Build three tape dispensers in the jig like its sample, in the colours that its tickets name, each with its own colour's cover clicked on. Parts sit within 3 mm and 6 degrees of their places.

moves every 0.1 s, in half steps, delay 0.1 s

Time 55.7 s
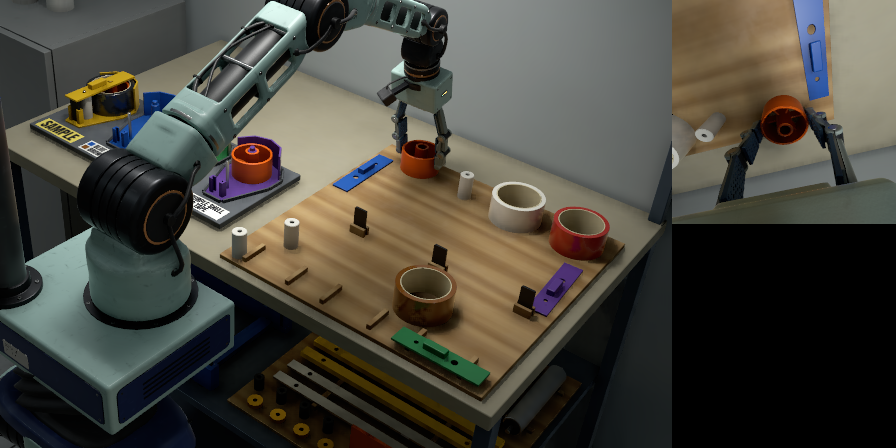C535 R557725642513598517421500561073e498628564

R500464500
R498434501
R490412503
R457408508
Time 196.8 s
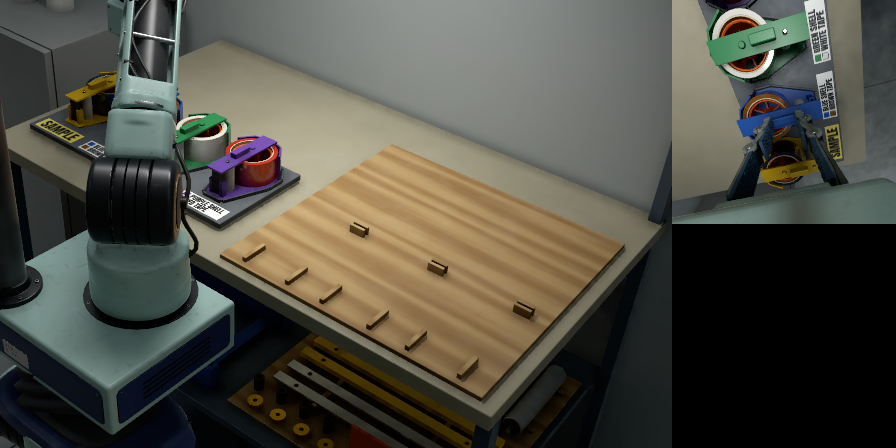C535 R423711660500600500439500421037e444621577

R498496499500502500500
R500500500
R500506500
R500510500
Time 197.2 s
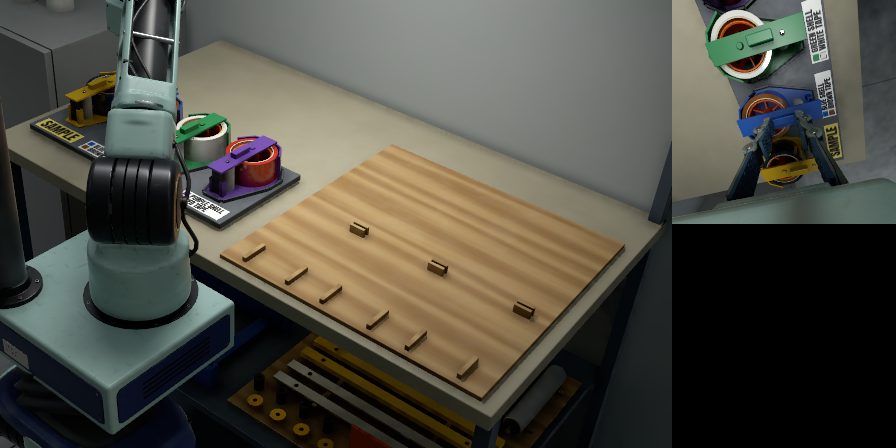C535 R423710659500600500438500421037e444621576

R500512500
R500510500
hold
hold
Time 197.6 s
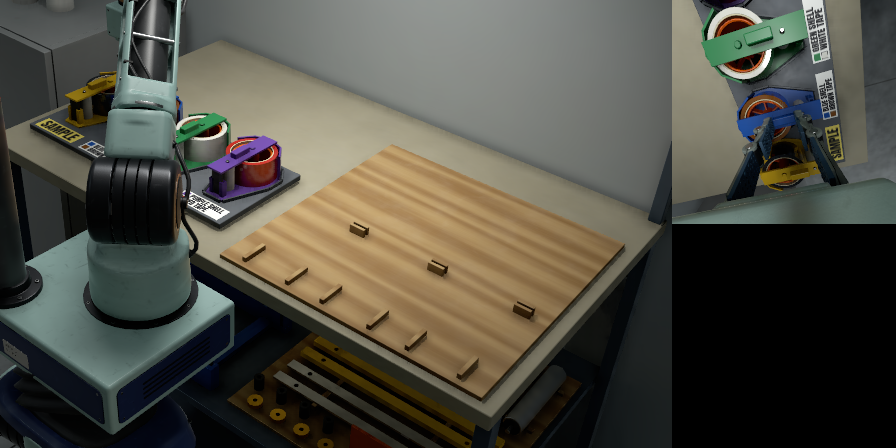C535 R423712659500600500438500421037e444621577

hold
hold
R500510500498502501500
R500516500500502500500
R500522500
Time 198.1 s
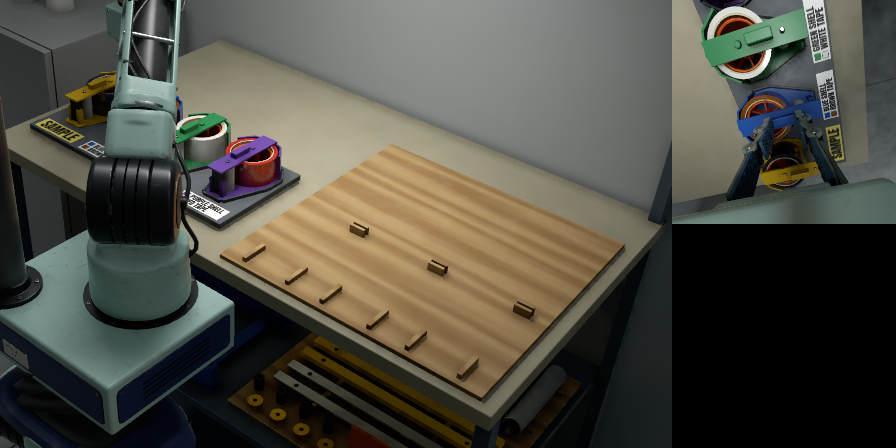C535 R423713659500600501438501422037e444621577

R500526500
R500528500
R500526500
R500520500
R500512500
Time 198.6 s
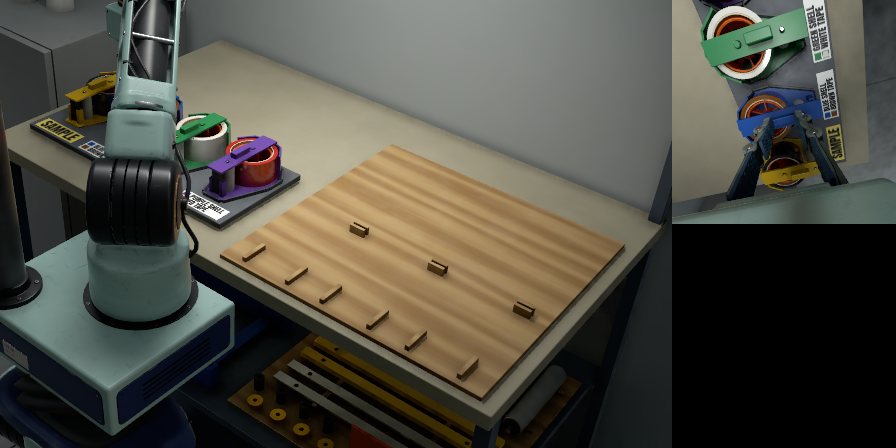C535 R423713659500600501438501422037e444621577

R500506500
R500502500
R500500500
hold
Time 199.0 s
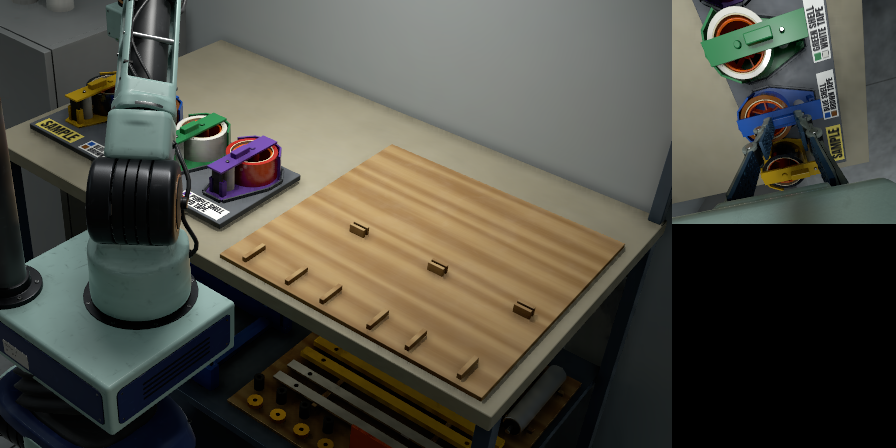C535 R423712659500600501438501422037e444621576

hold
R500496500
R500492500498502501500
R498488501
R500488500
hold
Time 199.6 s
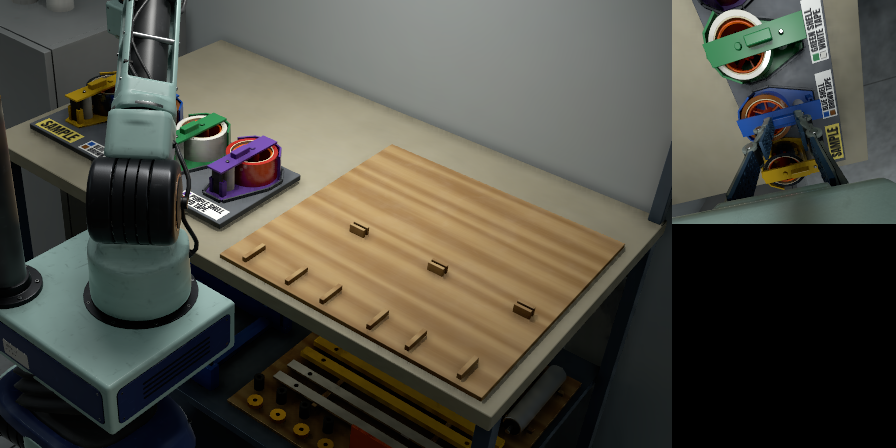C535 R423711659500600500437500422037e444621577

R500498500
hold
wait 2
R500502500
R500506500
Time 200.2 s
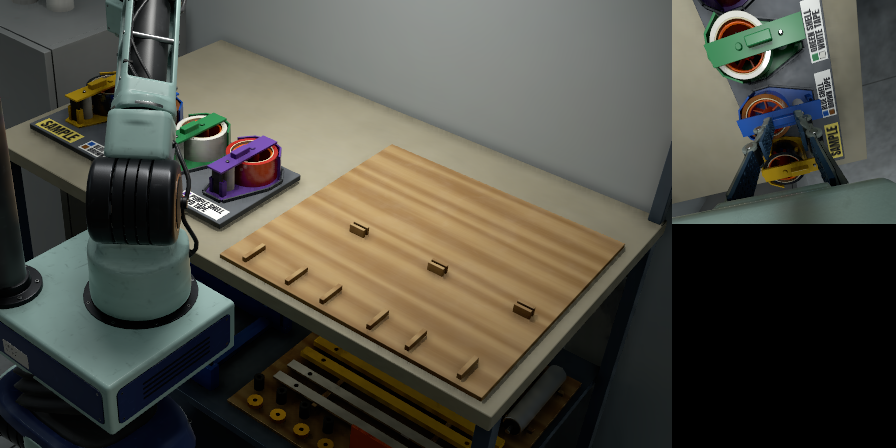C535 R423710659500600500437500422037e444621576

R502510499500498500500
R502510501
hold
R500502500
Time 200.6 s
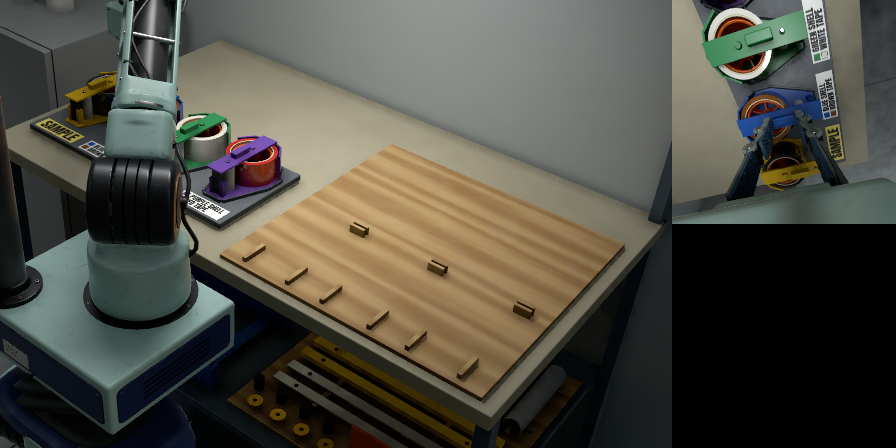C535 R423712659500600500438500422037e444621577

hold
hold
R500510500
R500518500500502500500
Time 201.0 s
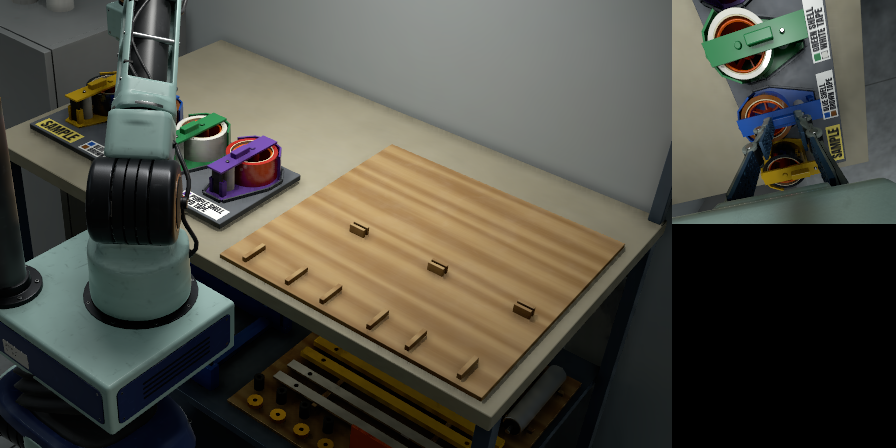C535 R423712659500600500438500422037e444621577

R500522500
R500526500
R500528500
R500526500
R500518500
R500508500
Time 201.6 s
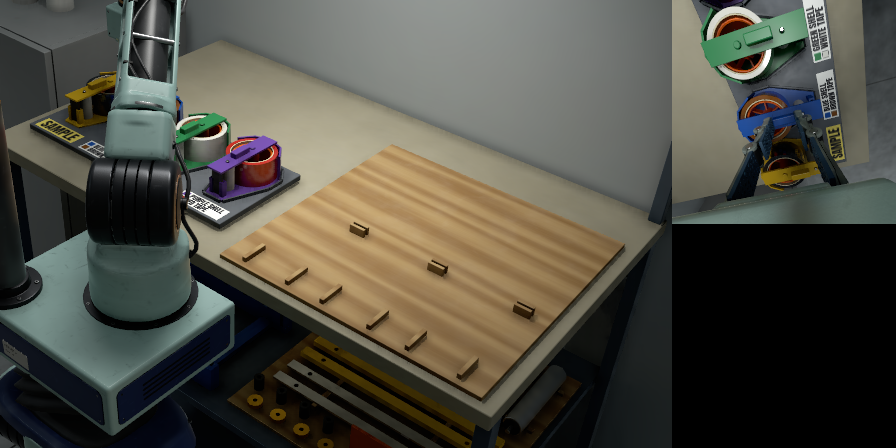C535 R423713659500600501438501422037e444621577

R500502500
R500498500
hold
R500498500
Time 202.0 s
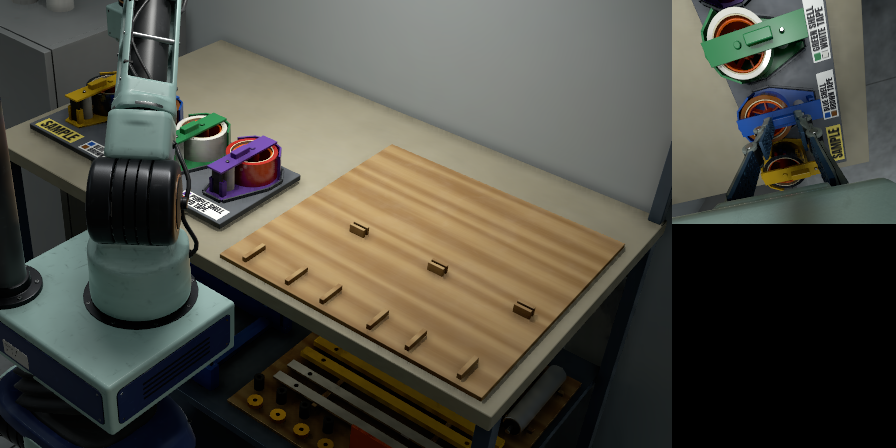C535 R423712659500600501437501422037e444621577

R500498500498502501500
hold
hold
R500496500
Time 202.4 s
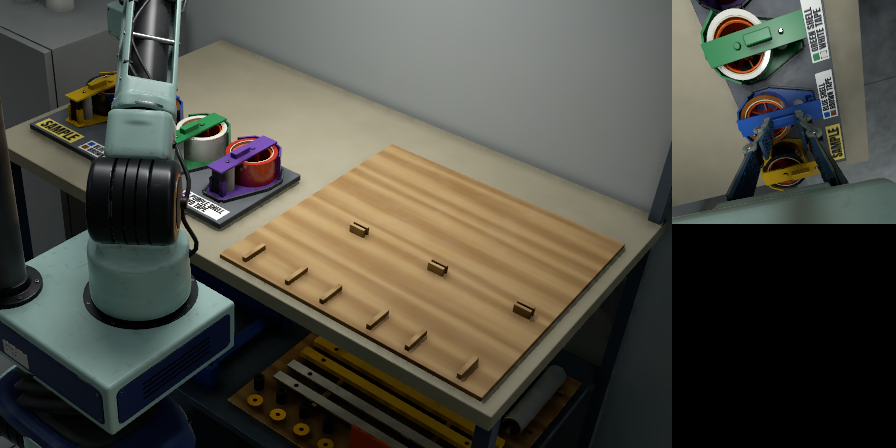C535 R423712659500600500437500423037e444622577

R500492500
R500490500500498500500
R500490500
hold
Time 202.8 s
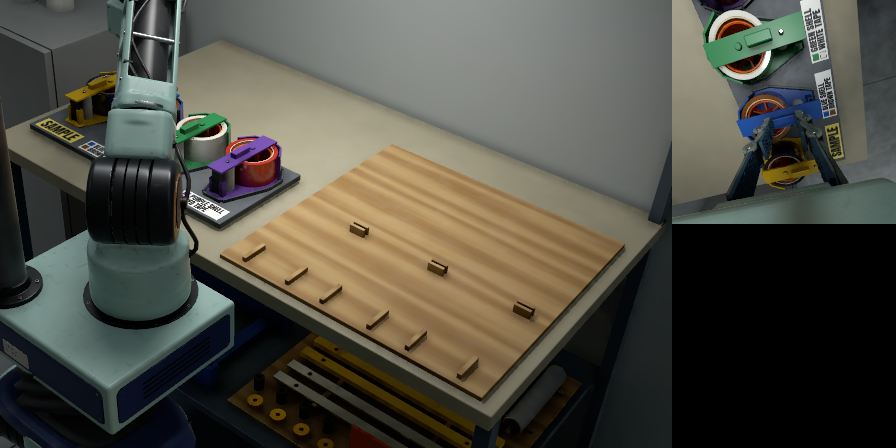C535 R423711659500600500437500422037e444621577

R500498500
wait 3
R500502500
R500506500
R502510499
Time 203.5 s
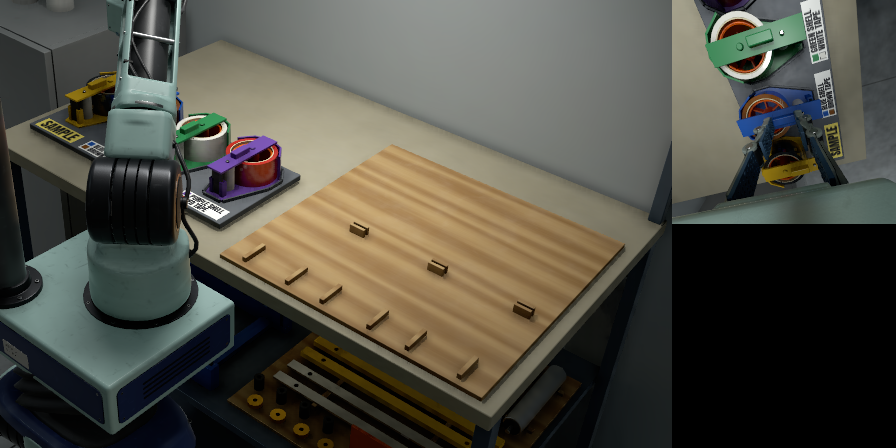C535 R423710659500600500437500422037e444621577

R502512501
R501508502
hold
hold
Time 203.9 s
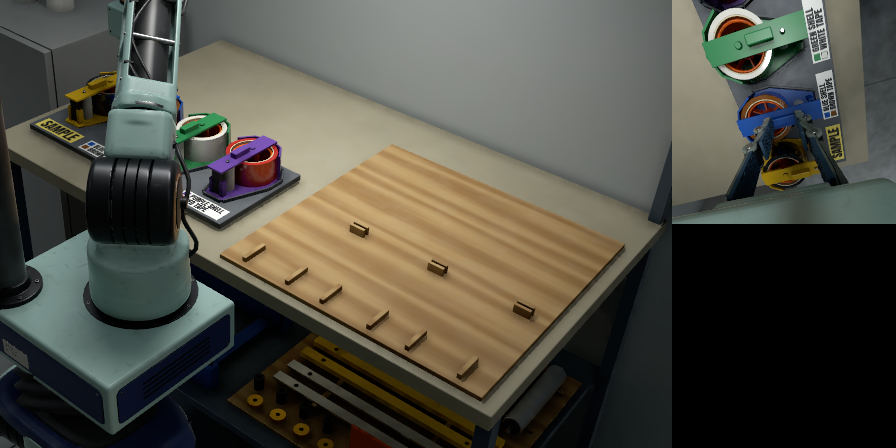C535 R423712660500600500437499422037e444622577

R500510500
R500520500500502500500
R500526500
R500530500
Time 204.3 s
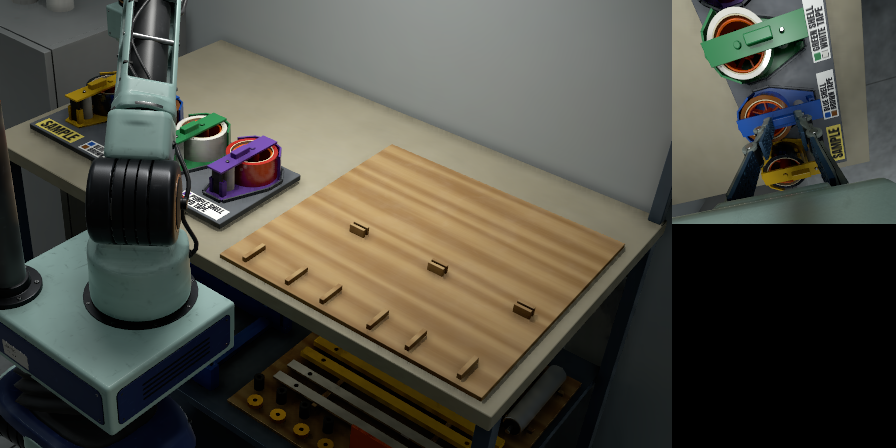C535 R423713659500600501437501422037e444622577

R500532500
R500530500
R500520500
R500508500
R500502500
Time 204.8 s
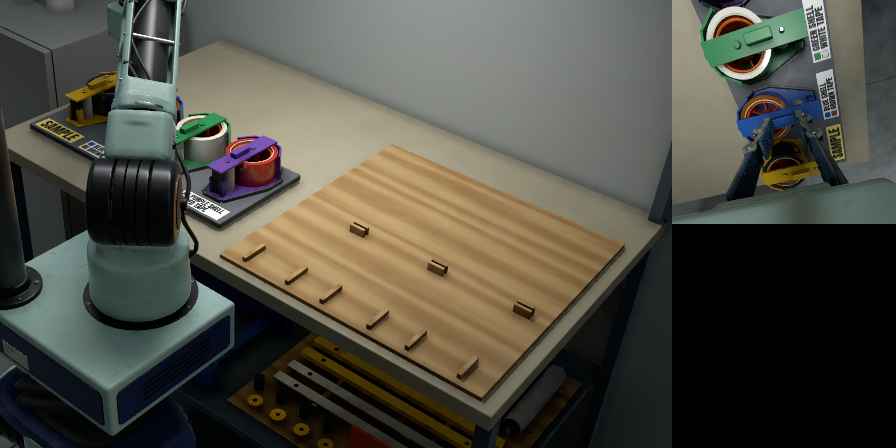C535 R423713659500600501437500422037e444622577

R500498500
hold
hold
R500502500
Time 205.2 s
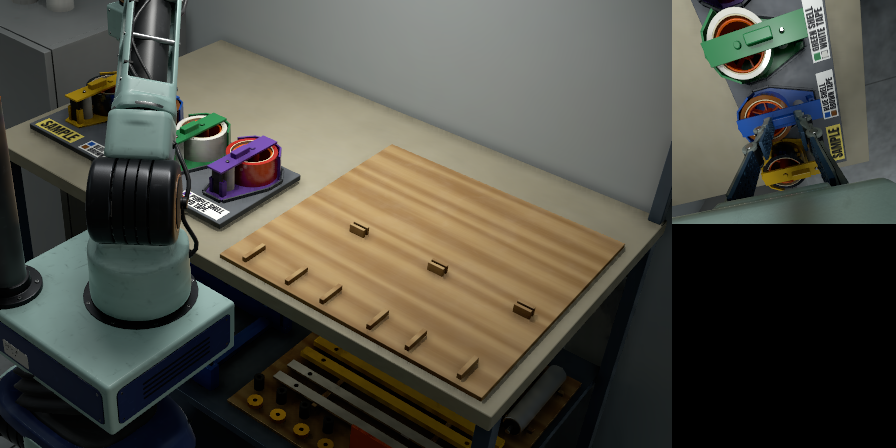C535 R423712659500600500437500422037e444622577

R500504500498502501514
R500506500498502501510
hold
hold
hold
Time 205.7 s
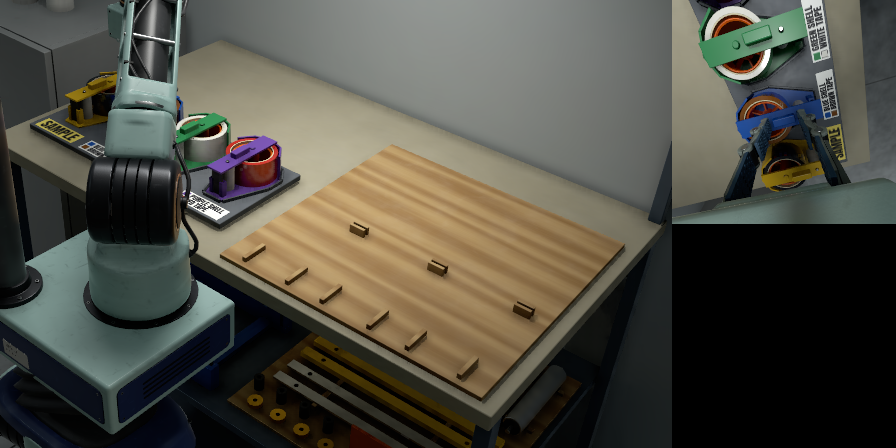C535 R423713659499600499437499423047e444622577

hold
R500490500
R499476498500502500512
R501454496
R503436489500500500540
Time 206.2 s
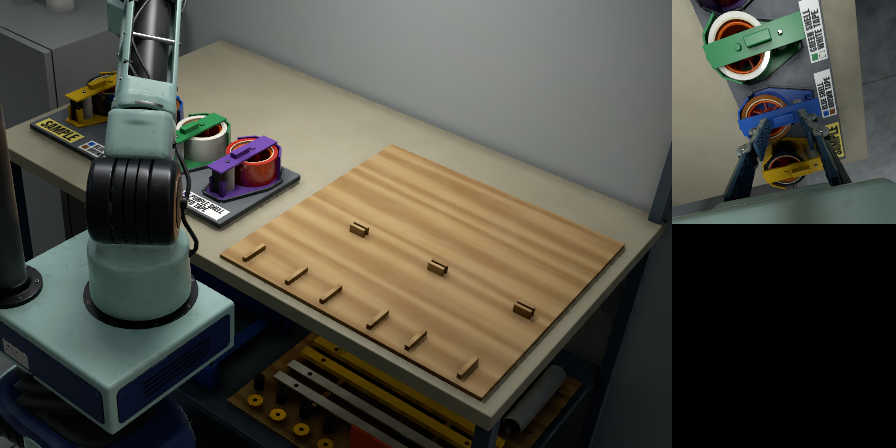C535 R423710659499600499436499423055e444621577

R504422478500500500537
R505418467500500500540
R505422465498500501540
R506434469498500501540
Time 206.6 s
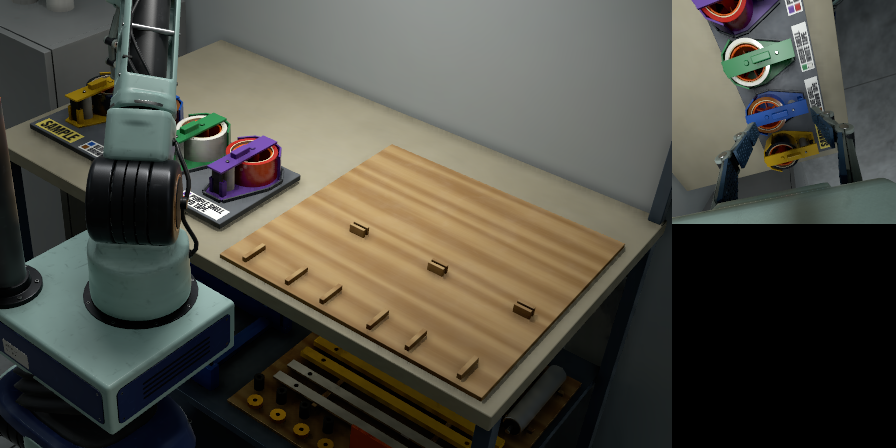C535 R424693654499600500436499423098e445612571

R504454478498500499533
R503472487
R499486496
R500496500500500500500
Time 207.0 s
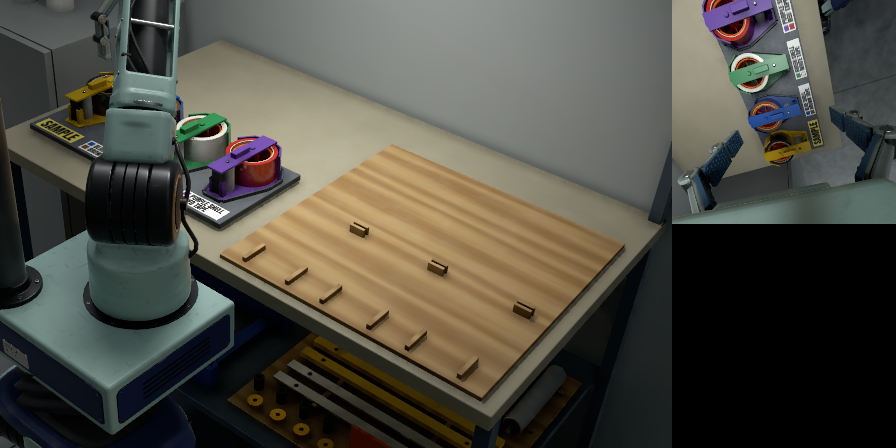C535 R425684650500600499436499423138e446606566

hold
hold
hold
R504504499500508500496
R507508496500516500484
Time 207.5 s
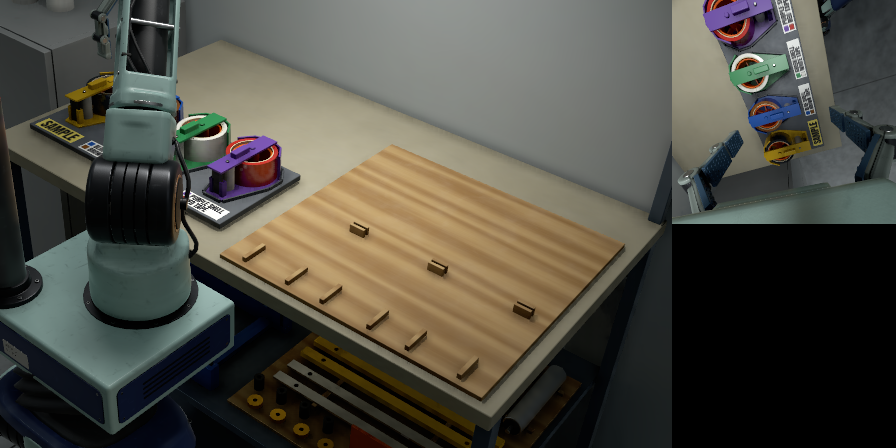C535 R425684650500600499436499423138e446606566

R515512494500528500500
R520516490500540500477
R526520489500550500500
R530524487499556498475
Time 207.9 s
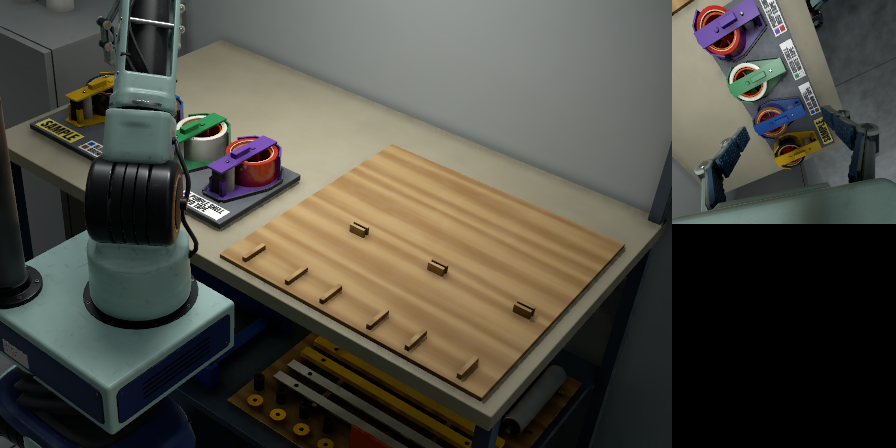C535 R427686648499600499422499438116e447604564

R532524487499558498500
R532524487500558500475
R532524487500558500500
R532524487499558498474
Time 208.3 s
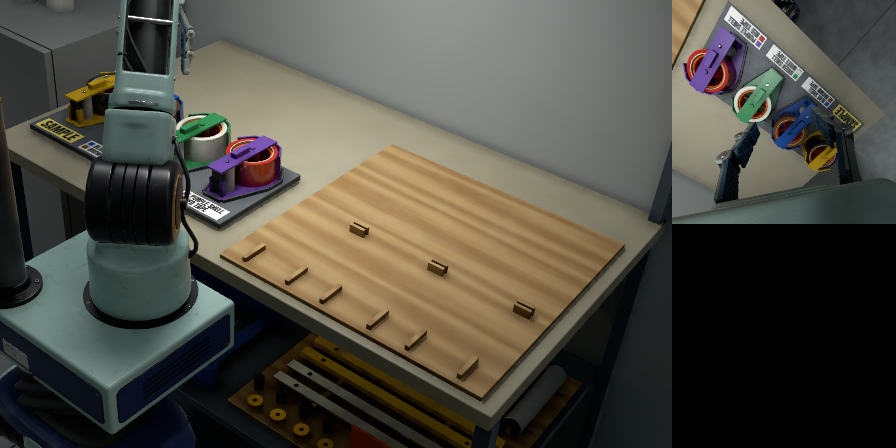C535 R434691645499600500403499477085e447602561

R530524487499558498500
R529526486500558500474
R530528487500556500500
R532532487499556498479
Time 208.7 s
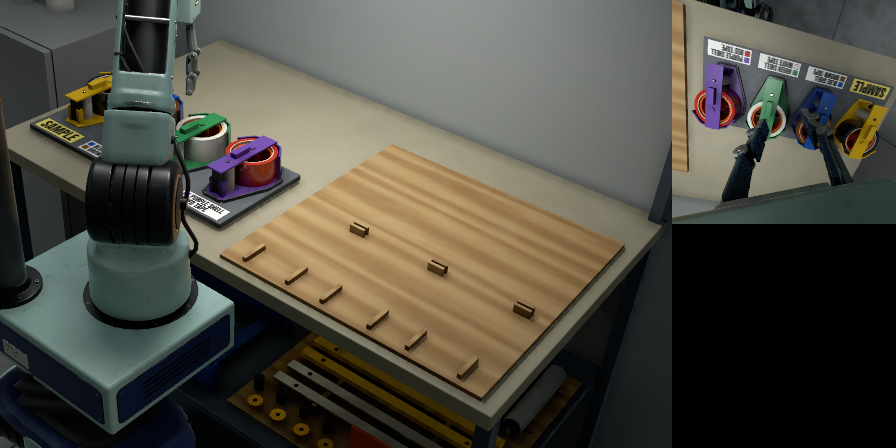C535 R441697643499600500402500521053e448600560

R528536488499552498500
R524540489500546500492
R515538494500530500500
R507532496500514500500
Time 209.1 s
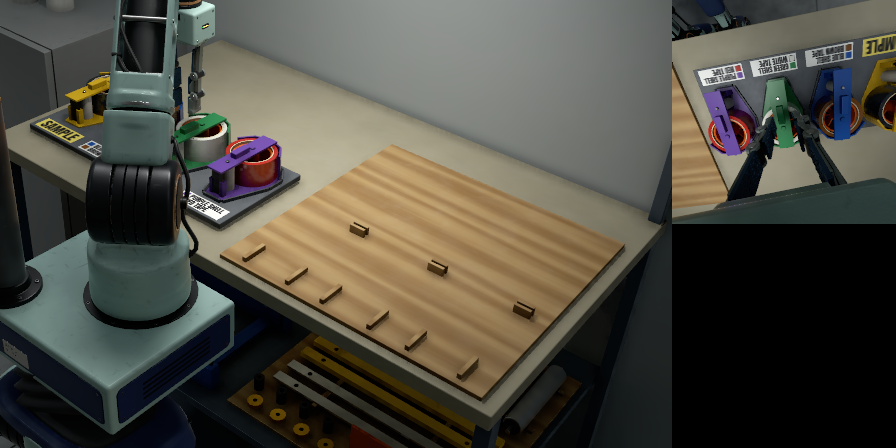C535 R447705640500600500418500557030e447600560

R503518497
R502504499
hold
hold
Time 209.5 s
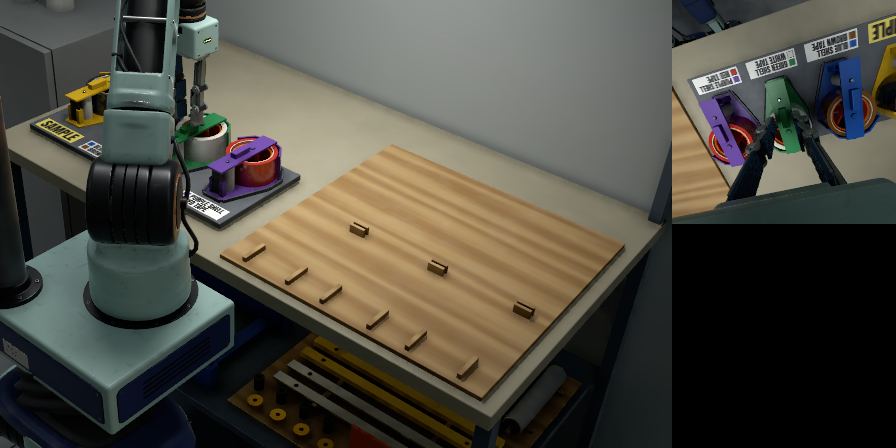C535 R448709639500600500422500562030e447601561

hold
R501510502
R502520501500502500500
R502526501
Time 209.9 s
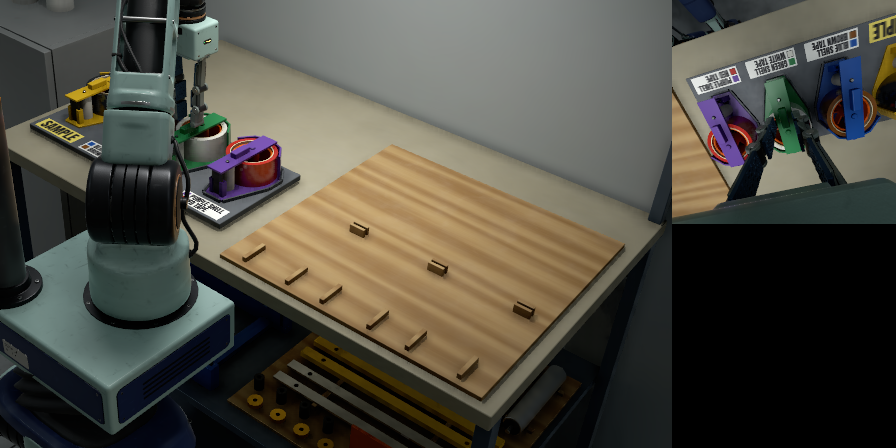C535 R448710640500600500422500562030e447601561

R502524499
R500516500
hold
hold
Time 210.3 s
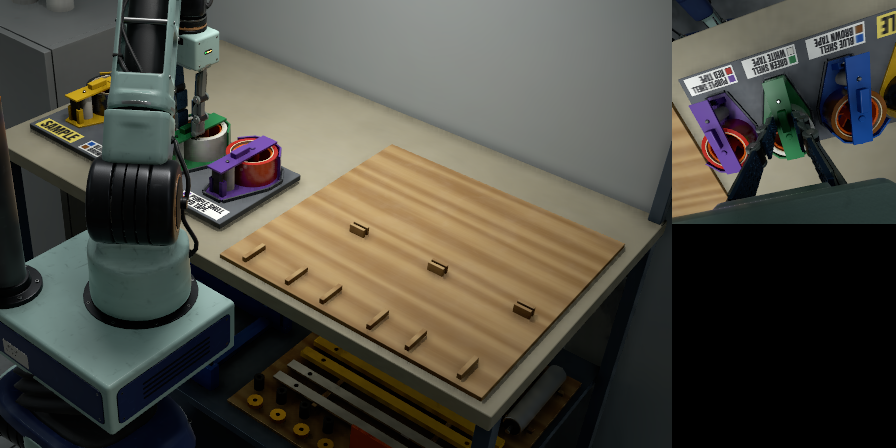C535 R448714640500600500422500563030e447603563

R500500500500500500470
hold
hold
hold
hold
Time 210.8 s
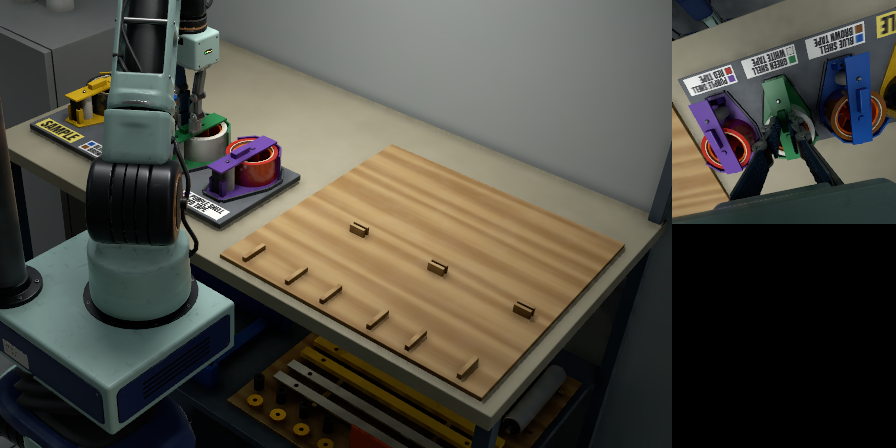C535 R448714640500600500422500563014e447603563

hold
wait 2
R500496500
R500494500
R500492500
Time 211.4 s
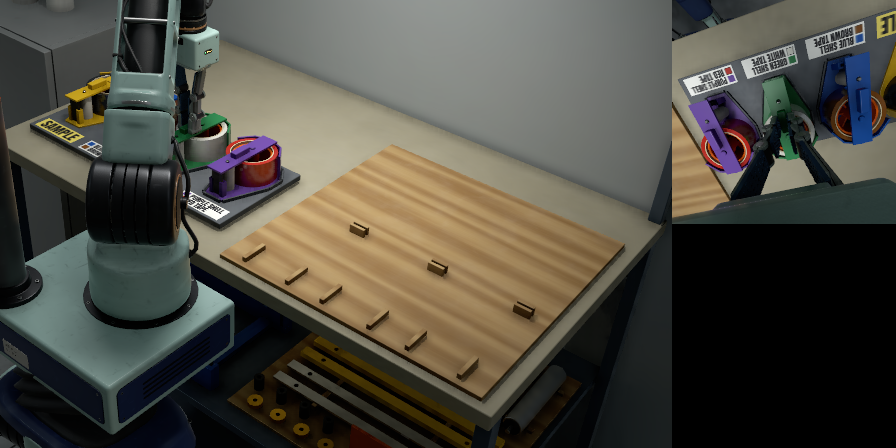C535 R448714640500600500422500563013e447603563

R500492500
hold
hold
hold
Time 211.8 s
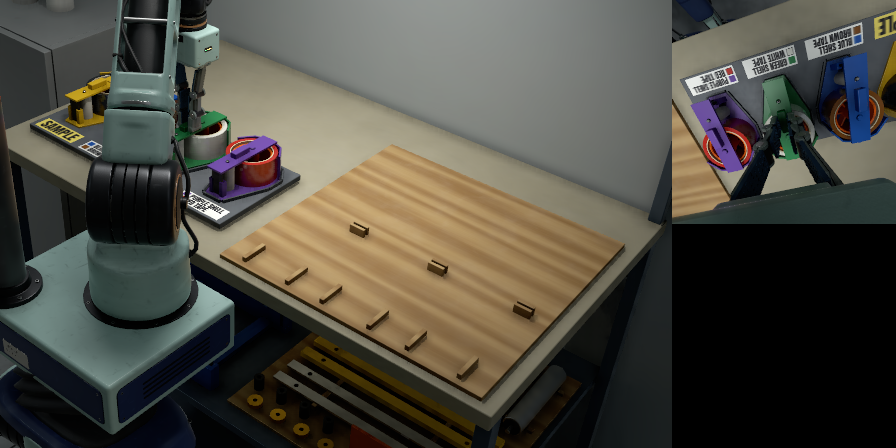C535 R448713640500600500422500563013e447603562

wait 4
R500502500
R500504500
R500504500
R500502500500500500514
R500502500500500500511
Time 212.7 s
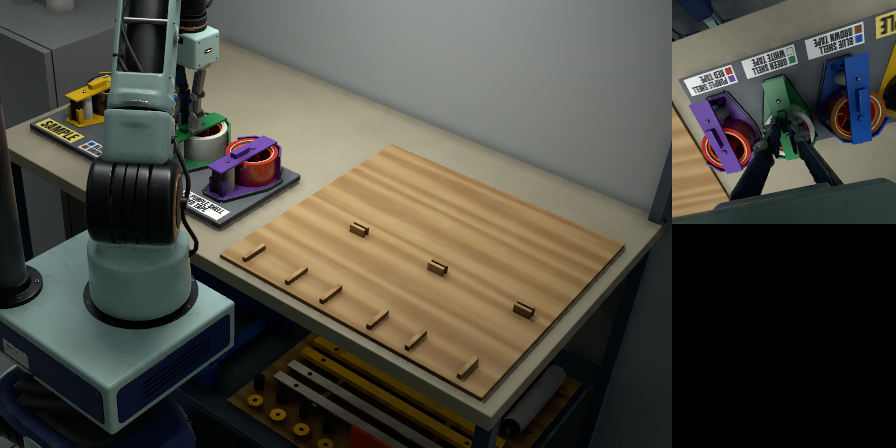C535 R448714640500600500422500563013e447603563

hold
hold
hold
hold
R500488500
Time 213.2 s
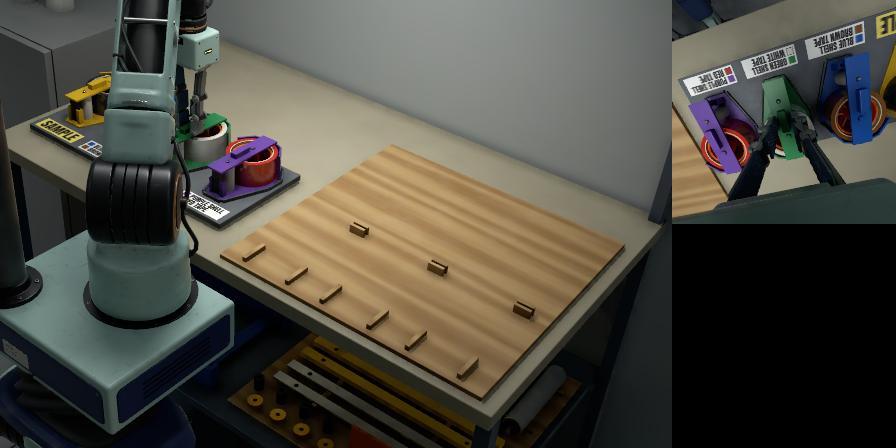C535 R448714640500600500422500563024e447603563

R499474498500502500513
R499452496
R499434490500500500540
R500420479500500500540
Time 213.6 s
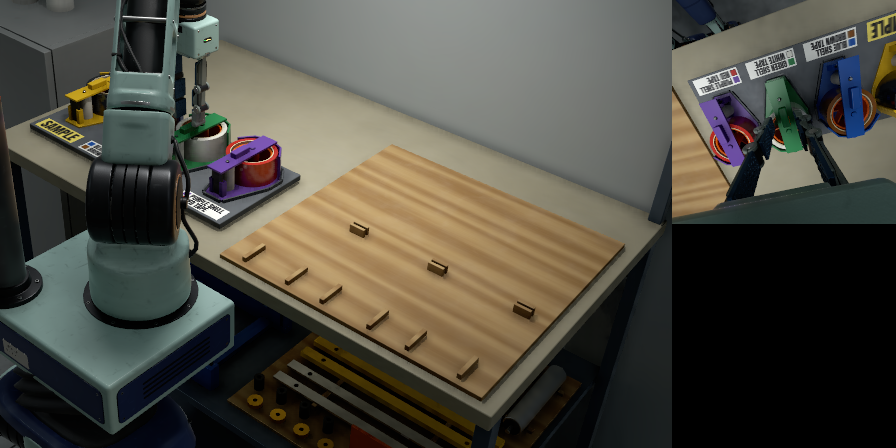C535 R448707639500600500423500563041e447601561

R501416468500500500540
R501422466498500501540
R500432469498500499540
R500452477498500499540
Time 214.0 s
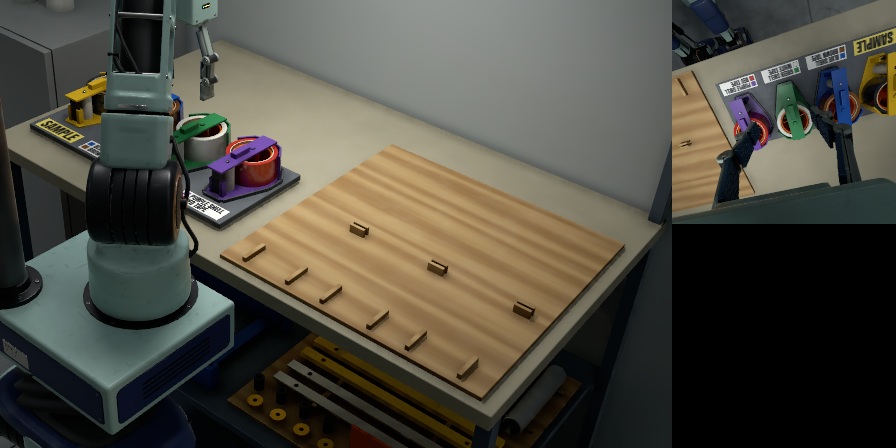C535 R448689633499600500423499563095e448593551

R500470485498500501536
R500486494
R499496498500500500500
hold
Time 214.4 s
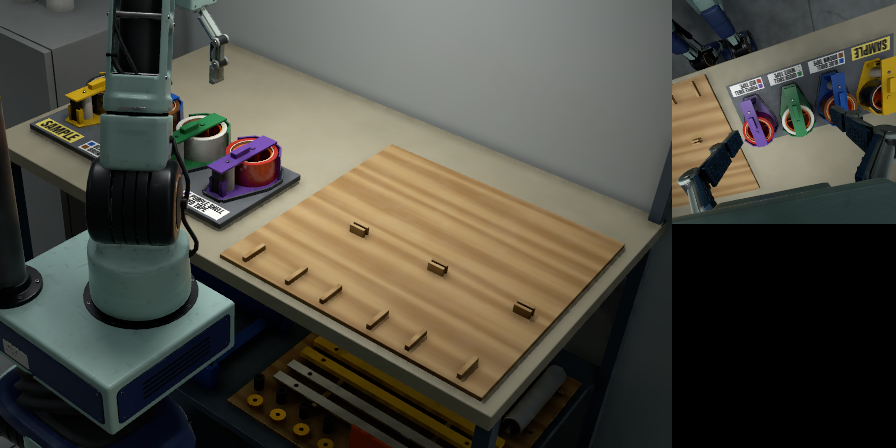C535 R448683630500600500423500563138e448590546

hold
hold
hold
hold
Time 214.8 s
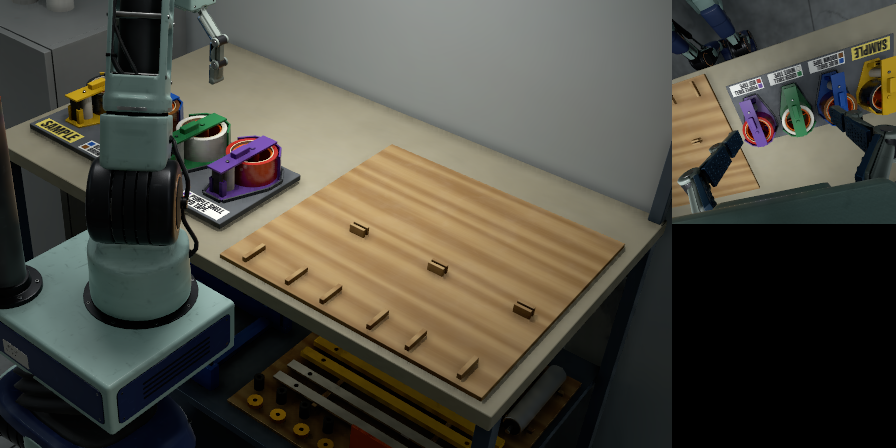C535 R448683630500600500423500563138e447590546

hold
hold
hold
hold
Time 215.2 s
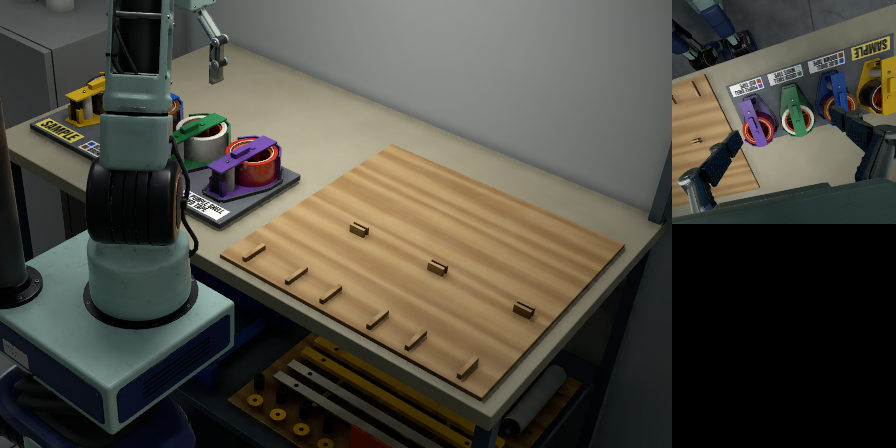C535 R448684630500600500423500563138e447590546

done
